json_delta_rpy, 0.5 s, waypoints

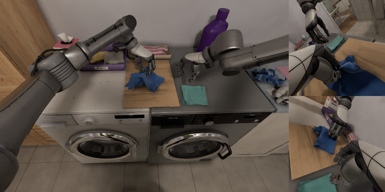R 640 -197 103, 0 1 -100, 73 68 0, 39, tips 14 23 134, 25 78 135, 6 79 135, -11 79 132. L 716 -8 70, -2 -8 -100, 32 94 -8, 0, tips 18 -46 132, 25 -62 135, 6 -63 134, -11 -59 131. Base. Head 0 49. Camera 135 -1 547, 66 0 -76, 0 -100 0

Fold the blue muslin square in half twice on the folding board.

{"right": {"position": {"x": 0.0, "y": -0.1, "z": 0.0}, "thumb": {"thumb_x": 0.3, "thumb_y": 0.3, "thumb_z": 0.0}, "index": {"index_x": 0.0, "index_y": -0.1, "index_z": 0.0}, "middle": {"middle_x": 0.0, "middle_y": 0.1, "middle_z": 0.0}, "ring": {"ring_x": 0.0, "ring_y": 0.2, "ring_z": 0.0}}, "left": {"position": {"x": -0.4, "y": -0.7, "z": 34.0}, "rotation": {"roll": 1.8, "pitch": -0.5, "yaw": 0.2}, "thumb": {"thumb_x": 1.0, "thumb_y": -13.0, "thumb_z": -5.0}, "index": {"index_x": -1.7, "index_y": 9.8, "index_z": -3.7}, "middle": {"middle_x": -0.1, "middle_y": 4.3, "middle_z": -1.7}, "ring": {"ring_x": 0.0, "ring_y": -0.4, "ring_z": 0.4}}, "base": {"forward": 0.1, "left": 0.0, "turn_left": 0.0}}
